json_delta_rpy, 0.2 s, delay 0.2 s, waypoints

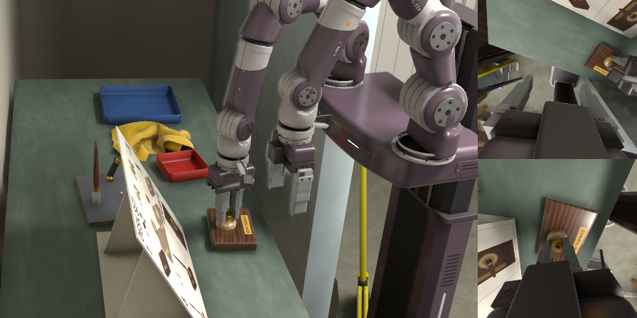R 388 -30 904, 1 0 -100, -99 -16 -1, 24. L 352 173 1068, 0 0 -100, 0 -100 0, 94. Base. Camera 1004 1367 1847, -37 -81 -46, -92 37 8

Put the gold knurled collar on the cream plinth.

{"right": {"position": {"x": 0.5, "y": 2.2, "z": 0.2}, "rotation": {"roll": 0.3, "pitch": 0.6, "yaw": -53.5}, "grip": 0.00}, "left": {"position": {"x": -0.3, "y": 0.4, "z": 0.0}, "rotation": {"roll": 0.0, "pitch": -0.1, "yaw": 0.0}}, "base": {"forward": -0.1, "left": -0.2, "turn_left": 0.0}}
